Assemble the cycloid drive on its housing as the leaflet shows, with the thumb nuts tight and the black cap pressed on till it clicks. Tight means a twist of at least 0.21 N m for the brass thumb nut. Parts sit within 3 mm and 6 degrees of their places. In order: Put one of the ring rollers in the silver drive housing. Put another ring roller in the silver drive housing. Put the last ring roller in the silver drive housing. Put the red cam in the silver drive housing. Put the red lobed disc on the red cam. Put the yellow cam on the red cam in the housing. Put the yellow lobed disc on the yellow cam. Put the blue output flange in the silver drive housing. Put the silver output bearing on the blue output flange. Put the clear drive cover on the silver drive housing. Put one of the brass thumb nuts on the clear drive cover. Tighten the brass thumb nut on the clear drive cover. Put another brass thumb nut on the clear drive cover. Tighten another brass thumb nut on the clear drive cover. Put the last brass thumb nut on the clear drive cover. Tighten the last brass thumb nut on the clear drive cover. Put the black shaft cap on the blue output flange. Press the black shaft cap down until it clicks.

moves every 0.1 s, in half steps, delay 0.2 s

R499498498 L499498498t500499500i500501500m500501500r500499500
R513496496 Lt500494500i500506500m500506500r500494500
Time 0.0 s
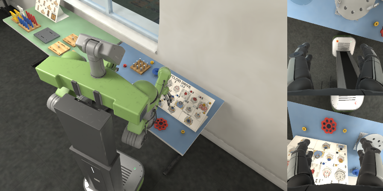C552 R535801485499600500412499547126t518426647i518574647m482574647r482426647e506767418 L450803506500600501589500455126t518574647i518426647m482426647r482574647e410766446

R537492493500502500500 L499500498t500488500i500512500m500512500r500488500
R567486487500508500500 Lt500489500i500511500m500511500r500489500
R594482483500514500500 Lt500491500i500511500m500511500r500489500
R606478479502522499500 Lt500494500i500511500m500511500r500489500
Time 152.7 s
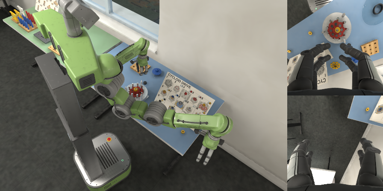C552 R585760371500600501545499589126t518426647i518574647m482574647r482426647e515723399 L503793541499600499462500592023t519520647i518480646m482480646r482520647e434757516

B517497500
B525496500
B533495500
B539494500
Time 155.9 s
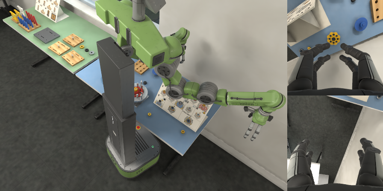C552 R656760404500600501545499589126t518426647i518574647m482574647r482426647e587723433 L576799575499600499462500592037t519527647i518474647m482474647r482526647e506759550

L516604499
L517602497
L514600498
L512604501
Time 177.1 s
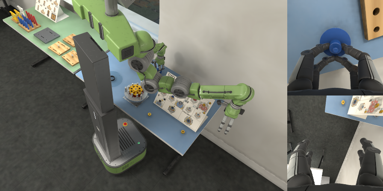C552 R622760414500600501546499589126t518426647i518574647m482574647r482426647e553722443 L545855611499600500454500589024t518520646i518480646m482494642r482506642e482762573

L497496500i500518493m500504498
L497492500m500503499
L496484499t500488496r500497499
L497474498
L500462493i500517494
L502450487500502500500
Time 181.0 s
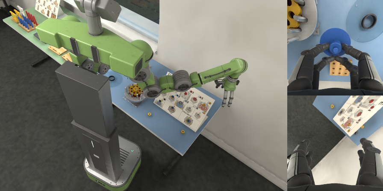C552 R629760461500600501498499600126t518426647i518574647m482574647r482426647e554722453 L479833585500600499421501561024t518520647i518480646m482493642r482507642e430764523

L496498497
hold
hold
hold
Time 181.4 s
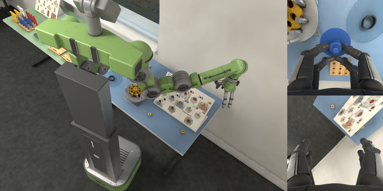C552 R629760460500600501498499600126t518426647i518574647m482574647r482426647e554722453 L478833584500600499421501561024t518520647i518480646m482493642r482507642e430764523

L497482499
L497462495
L500442487500504500500
L505432478500506500500i501515495
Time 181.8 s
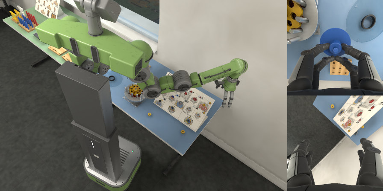C552 R629760461500600501498499600126t518426647i518574647m482574647r482426647e554722453 L478828584500600499421501561024t518520647i518480646m482493642r482507642e429763522

L514436464500506500500
L522448449498508501500
L530464430498510501500
L534478415498510501500
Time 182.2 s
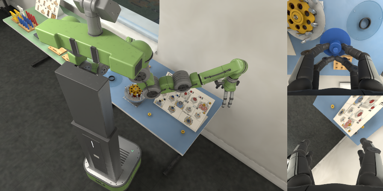C552 R629760460500600501498499600126t518426647i518574647m482574647r482426647e554722453 L481817577500600499424501565024t518520647i518480647m482493642r482507642e429761518

L539486406498510501500
L542486404500510500500
L540490409500508500500
L534500419497508499500
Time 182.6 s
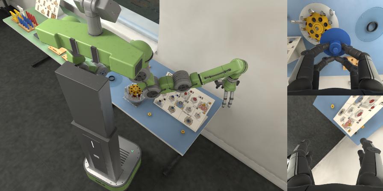C552 R629760460500600501498499600126t518426647i518574647m482574647r482426647e554722453 L490813558500600500429500570024t518520647i518480647m482493642r482507642e428762510

L524518439497506499500
L514536460
L505548478t500489496i501514495m500501500r500499499
L497552490
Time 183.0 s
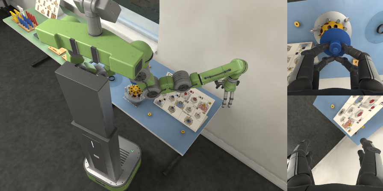C552 R629760460500600501498499600126t518426647i518574647m482574647r482426647e554722453 L496817545499600499432500573024t518520647i518480647m482493642r482507642e428764506

L494544496
L495530498i501515495m500502499r500498499
L497514499
hold
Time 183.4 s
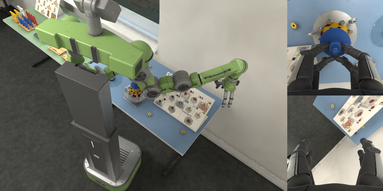C552 R629760461500600501498499600126t518426647i518574647m482574647r482426647e554722453 L496827543500600499432500573024t518520647i518480647m482493642r482507642e427767505

L497498499500502500500
hold
hold
L499502498
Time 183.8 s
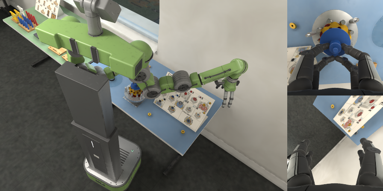C552 R629760460500600501498499600126t518426647i518574647m482574647r482426647e554722453 L496827543500600499432500574024t518520647i518480647m482493642r482507642e427767505

L501506497499502498500
L498514496
L496522497502502499500
L496524497
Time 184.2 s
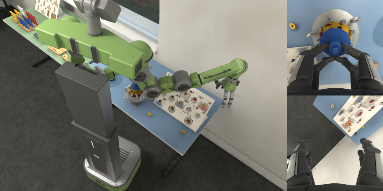C552 R629760460500600501498499600126t518426647i518574647m482574647r482426647e554722453 L496829543500600499433501574024t518520647i518480647m482493642r482507642e427768505

L498522496500500500500
L499520498
L498518501
L497510499
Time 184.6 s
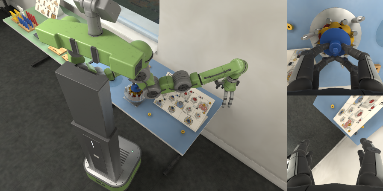C552 R629760460500600501498499600126t518426647i518574647m482574647r482426647e554722453 L497835543500600499433501574024t518520647i518480647m482493642r482507642e427769505

Li501516494r500497499
hold
hold
Rt500505500i500495500m500495500r500505500 L497500499t500494498i500508498m500501500r500499500
Rt500511500i500489500m500489500r500511500 Lt500499500i500500501m500501500r500501500
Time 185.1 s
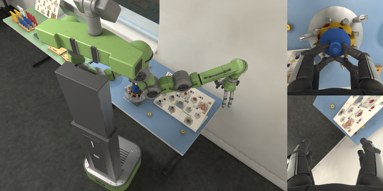C552 R629760460500600501498499600126t518428647i518572647m482572647r482428647e554722453 L497836543500600499433501575024t518520647i518480647m482493642r482507642e427769505

Rt500511500i500489500m500489500r500511500 Lt500501500i500499500m500499500r500501500
Rt500509499i500489499m500489499r500511499 L497494499t500501500i500498500m500498500r500502500
Rt500506500i500489500m500489500r500511500 L495472498t500502500m500497500r500502500
Rt500505500i500489500m500489500r500511500 L491448500t500502499i500497499m500497500r500503500
Rt500506500i500488500m500488500r500512500 L478432515500498500500t500505499i500495499m500488502r500512502
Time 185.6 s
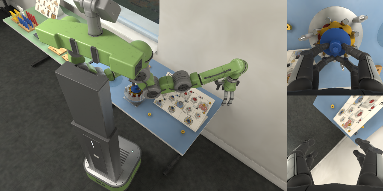C552 R629760460500600501498499600100t518441647i518557647m482557647r482443647e554722453 L496834543500600499433501574029t518523647i518478647m482491643r482509642e427769505

Rt500507500i500489500m500489500r500511500 L460430533500494500500t500503500i500496500m500486503r500514503
Rt500508500i500489500m500489500r500511500 L439434548500486500500i500498500m500487503r500512503
Rt500508500i500488500m500488500r500512500 L423444557498478501500m500492502r500508502
Rt500509500i500489500m500489500r500511500 L415452568499470503500
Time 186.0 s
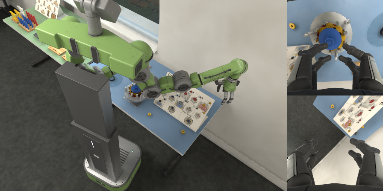C552 R629760460500600501498499600078t518449647i518543647m482543647r482457647e554722453 L489820549501600499430501571037t518526647i518474647m482478645r482522645e423766505

Rt500509500i500495500m500495500r500505500 L412460574501464502500
Rt500509500i500496500m500496500r500504500 L413466573501462502500
Rt500507500i500499500m500499500r500501500 L416466570499462503500m500499500
Rt500506499i500488498m500488498r500512498 L409468564499460503500
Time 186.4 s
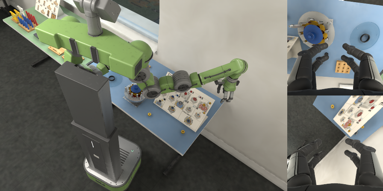C552 R629760461500600501498499600058t518461647i518534647m482534647r482466647e554722453 L471811564502600499415502552037t518526647i518474647m482475646r482525646e419764507

Rt500502500i500499500m500499500r500501500 L405470560501460502500
Rt500503500i500497500m500497500r500503500 L402468554501460502500r500501500
Ri500504501m500504501r500496501 L398466552501462502500
Rt500502500 L393464545499462503500
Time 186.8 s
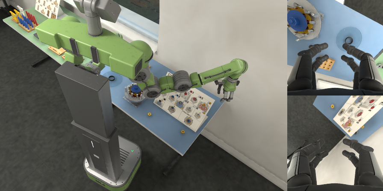C552 R629760460500600501498499600047t518466647i518529647m482529647r482471647e554722453 L449803578502600499403502523037t518526647i518474647m482474646r482526646e415762510

L388460539499460503500
L387462528501460502500
L384464518501460502500
L385466509499462503500
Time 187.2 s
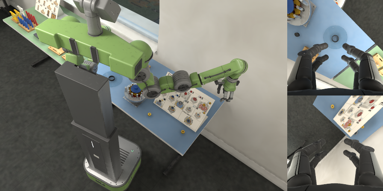C552 R629760461500600501498499600048t518468647i518531647m482531647r482469647e554722453 L429796585502600500400502498037t518526647i518474647m482474646r482526646e411758512

L385468501499462503500
L386468493499460503500
L388466485498460501500
L388464481498462501500
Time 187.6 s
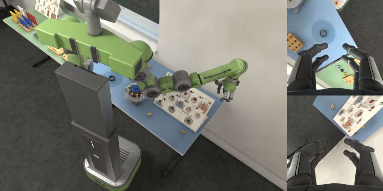C552 R629760460500600501498499600048t518468647i518531647m482531647r482469647e554722453 L402788585502600500406501467037t518526647i518474647m482474646r482526646e406753512

L388462479499462503500
L389464478499462503500
L389468478499464503500
L390480480499472503500
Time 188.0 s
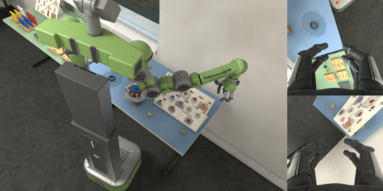C552 R629760460500600501498499600048t518468647i518531647m482531647r482469647e555722453 L382781581502600500417501445037t518526647i518474647m482474646r482526646e402746511

Re500502500 L397494481498480501500e473482509
L420512486500488500500e478496506
L447522492
L475518494
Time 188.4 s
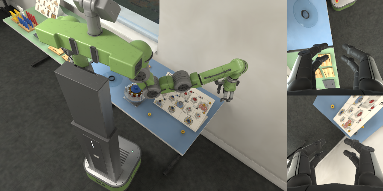C552 R629760460500600501498499600048t518468647i518531647m482531647r482469647e555723453 L362779577502600500426502432037t518526647i518474647m482474646r482526646e397742512

L490504498
hold
hold
hold
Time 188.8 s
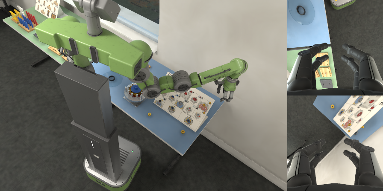C552 R629760461500600501498499600048t518468647i518531647m482531647r482469647e555723453 L359782577501600500427501432037t518526647i518474647m482474646r482526646e396744513

hold
R495496498
R494496496
hold
L499500498
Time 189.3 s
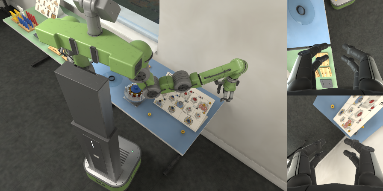C552 R629760460500600501498499600048t518468647i518531647m482531647r482469647e554723453 L359782577501600500426501432037t518526647i518474647m482474646r482526646e396744513

hold
hold
B502500500
B509499501
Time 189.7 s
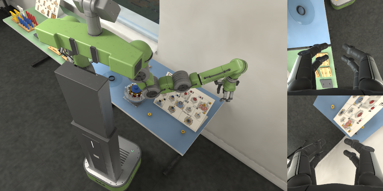C552 R628760460500600501498499600048t518468647i518531647m482531647r482469647e554723452 L359782577501600500426501432037t518526647i518474647m482474646r482526646e396744513

B519497503
B530496504
B539495505
B547494506
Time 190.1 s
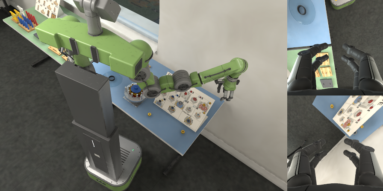C552 R630759464500600502497498600048t518468647i518531647m482531647r482468647e559723459 L361781579502600501427502432037t518526647i518474647m482474646r482526646e400744518

B551493507
B553493507
B553493507
L496500495500500500500 B550494507
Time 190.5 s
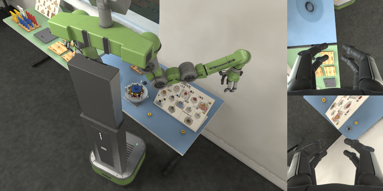C552 R643760486500600501496499600048t518468647i518531647m482531647r482468647e571723479 L371782596501600500428501431037t518526647i518474647m482474646r482526646e411744535

B544494507
R494496496 L494500496 B536495505
B528496504
B518498502
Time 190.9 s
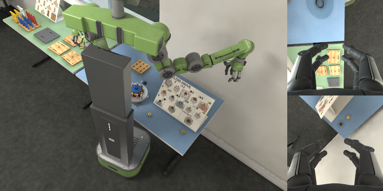C552 R655760509500600501493499600048t518468647i518531647m482532647r482468647e581723497 L381782613501600500430500429037t518526647i518474647m482474646r482526646e420744550

hold
hold
hold
hold
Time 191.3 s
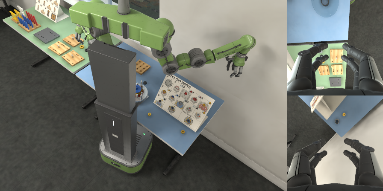C552 R658760513499600501493499600048t518468647i518532647m482532647r482468647e583722501 L383782616501600500430500429037t518526647i518474647m482474646r482526646e422744553

hold
hold
hold
hold
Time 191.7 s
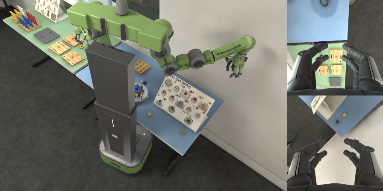C552 R657759512500600501493499600048t518468647i518532647m482532647r482468647e583723501 L382782615501600500430501429037t518526647i518474647m482474646r482526646e422744553

hold
hold
R496500495
R493522499
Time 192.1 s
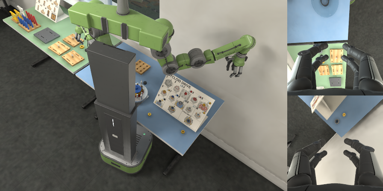C552 R657759512500600501493499600048t518468647i518532647m482532647r482468647e583723501 L383782616501600500430501429037t518526647i518474647m482474646r482526646e422744553

R489546500e487530499
R486576502e478546499
R484594503
R480604504500502500500
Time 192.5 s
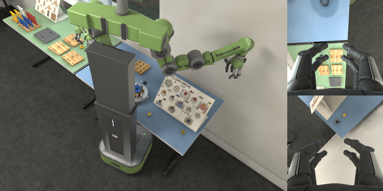C552 R656769513500600501493499600048t518468647i518532647m482532647r482468647e581728501 L383782616501600500430501429037t518526647i518474647m482474646r482526646e422744554

R480600504
R477602503
R479604502501502497500
R481602506
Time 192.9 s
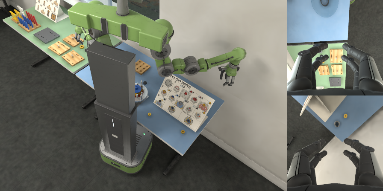C552 R652788513499600501494499600048t518468647i518532647m482532647r482468647e576743501 L383782616501600500430501429037t518526647i518474647m482474646r482526646e422744553

R480598509500502500500
R479596507
R477600501
R482602499501502497500
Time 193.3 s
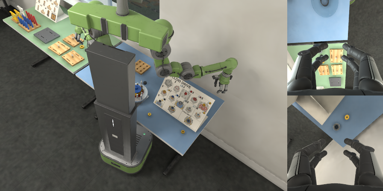C552 R648810515499600501495499600048t518468647i518532647m482532647r482468647e571754501 L383782616501600500430501429037t518526647i518474647m482474646r482526646e422744554

R486602497
R486600497501502497500
R482600499
R485592500
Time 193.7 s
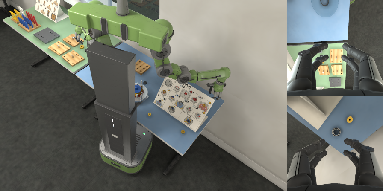C552 R645835515499600501497499600048t518468647i518532647m482532647r482468647e569760501 L383782616501600500430501429037t518526647i518474647m482474646r482526646e422744554

R489582500
R497562499
R499544498
R501520497
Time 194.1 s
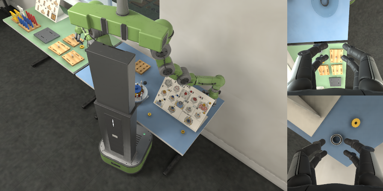C552 R642851515499600501497499600048t518468647i518532647m482532647r482468647e571762501 L383782616501600500430501429037t518526647i518474647m482474646r482526646e422744554

hold
R499498498
hold
R497500499
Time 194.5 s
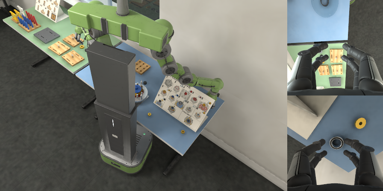C552 R643856515500600501497499600048t518468647i518532647m482532647r482468647e572761502 L383782616501600500430501429037t518526647i518474647m482474646r482526646e422744554

R499510503
R500522504
R500528504e532478508
R502528504
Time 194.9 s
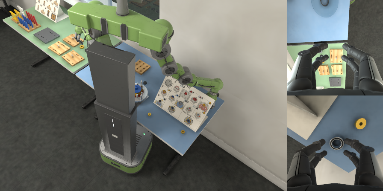C552 R642858516500600501497499600048t518468647i518532647m482532647r482468647e574761502 L382782616501600500430501429037t518526647i518474647m482474646r482526646e422744554

R501520502
R498510501
R497502499
hold
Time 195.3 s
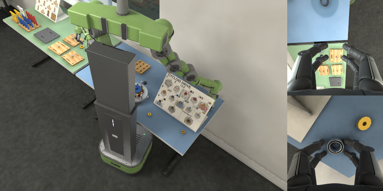C552 R643863516500600501497499600048t518468647i518532647m482532647r482468647e580756503 L383782616501600500430501429037t518526647i518474647m482474646r482526646e422744553

hold
hold
hold
hold
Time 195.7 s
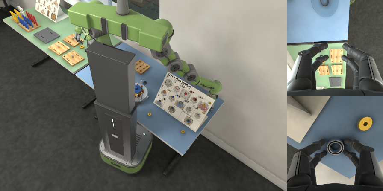C552 R643863516500600501497499600048t518468647i518532647m482532647r482468647e580756503 L383782616501600500430501429037t518526647i518474647m482474646r482526646e422744553

hold
R500498500
hold
R500498500
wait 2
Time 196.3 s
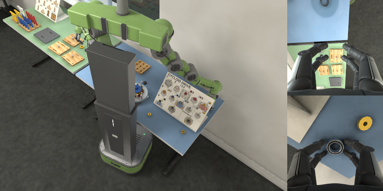C552 R643863517500600501497499600048t518468647i518532647m482532647r482468647e580756504 L383782616501600500430501429037t518526647i518474647m482474646r482526646e422744553

Rt500505500i500494500m500494500r500506500
Rt500510500
Rt500505500i500494500m500494500r500506500
Rt500505500i500494500m500494500r500506500
Rt500504499i500493498m500493498r500507498
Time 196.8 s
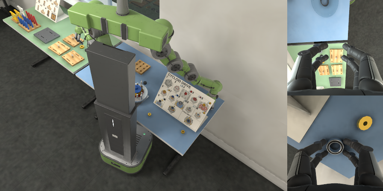C552 R643863517500600501497499600036t518474647i518527647m482527647r482473647e580756504 L383782616501600500430501429037t518526647i518474647m482474646r482526646e422744553

Rt500509498i500487496m500488496r500512496
Rt500510497i500485495m500486495r500514495
Ri500487496m500488496
Rt500508497i500489496m500490497r500511497
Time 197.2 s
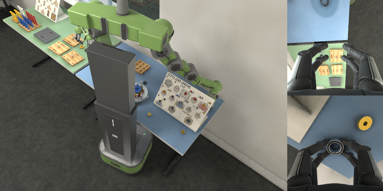C552 R643863517500600501497499600030t519477646i518523646m482522646r482478646e580756504 L383782616501600500430501429037t518526647i518474647m482474646r482526646e422744553

Rt500506498i500490497m500491498r500509498
Rm500492498r500508498
Ri500491497
Ri500491498
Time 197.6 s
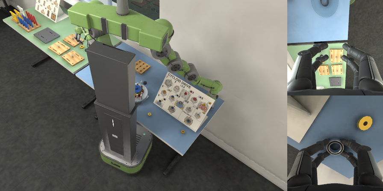C552 R643863517500600501497499600030t519477646i518523646m482522646r482478646e580756504 L383782616501600500430501429037t518526647i518474647m482474646r482526646e422744553

Rm500493498
hold
R497496499t500505498
R497492499i500491497r500508498
R498484501
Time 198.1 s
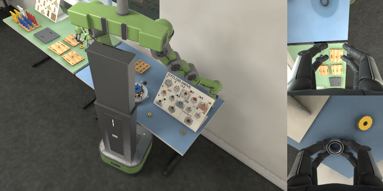C552 R643863517500600501497499600030t519477646i518523646m482522646r482478646e580756504 L383782616501600500430501429037t518526647i518474647m482474646r482526646e422744553

R495476504
R486466513t499507498i500490497m500491497r500510497
R468458527t499508498i500489497m500490497r500511497
R451454543t500509497i500487496m500488496r500513496
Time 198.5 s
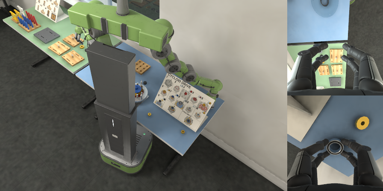C552 R642858518500600501497499600030t519477646i518523646m482522646r482478646e574760503 L383782616501600500430501429037t518526647i518474647m482474646r482526646e422744553

R436454558t500510497i500485495m500486496r500515495
R430458569
R426460577501498502500
R424462582m500487496r500514495
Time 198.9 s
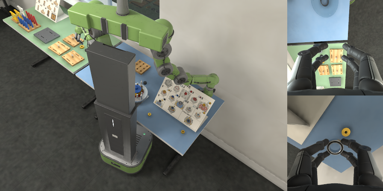C552 R632850528501600501497499600029t519477646i518523646m482522646r482478646e558766505 L383782616501600500430501429037t518526647i518474647m482474646r482526646e422744553

R422464583501498502500
R422466581i500486496m500488496r500513496
R421466575501498502500
R415468571501496502500
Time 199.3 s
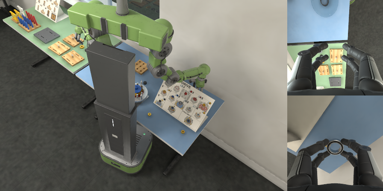C552 R616842545501600501495499600029t519478646i518523646m482522646r482478646e547768507 L382782616501600500430501429037t518526647i518474647m482474646r482526646e422744553

R410470569
R406470566501498502500t499508497i500487496r500512496
R406468560
R406468555501498502500
